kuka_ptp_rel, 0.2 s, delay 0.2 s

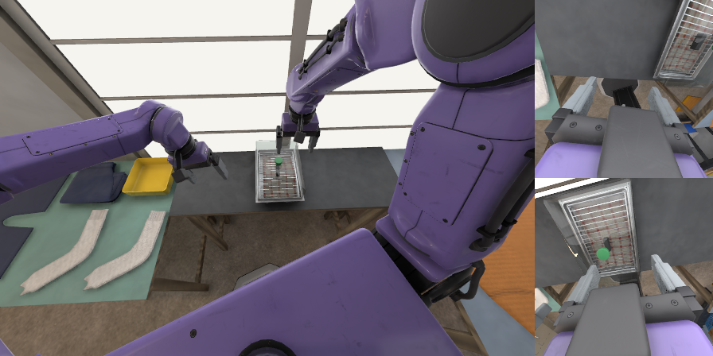R joints 163 -6 -7 118 25 -54 24, 441 -269 175, 0 0 -100, -37 -93 0, 94. L joints 116 25 67 100 98 80 -161, 460 16 156, -8 -19 -98, -37 -90 21, 94. Torso joints 710. Camera 114 -28 612, 49 -22 -84, -40 -92 0

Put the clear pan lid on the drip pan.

R: PTP_REL {A1 2.22, A2 2.34, A3 -4.87, A4 1.33, A5 -2.43, A6 -0.52, A7 -3.44}
R: GRIP(94.0)
